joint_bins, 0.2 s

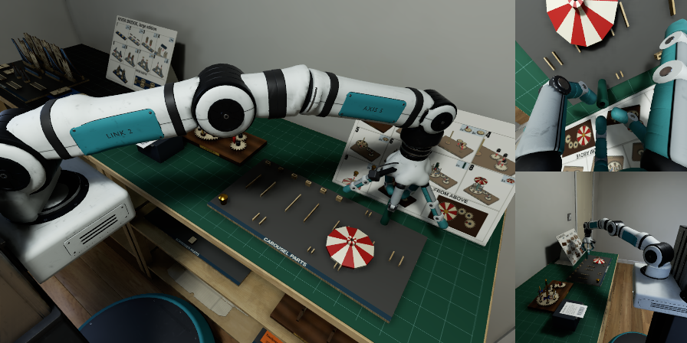R joints 44 72 31 0 76 -50, 606 -527 97, 2 -1 -100, 99 10 2, 32, tips 0 -24 133, 113 -37 129, 14 19 133, -14 19 133, -112 -36 130. Torso joints 684. Base. Camera -31 -570 644, 61 45 -65, 60 -80 1

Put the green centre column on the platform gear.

128 126 132 128 126 128 51 128 128 128 128 128 128 128 128 128 128 128 128 128 128 128 128 128 128 128
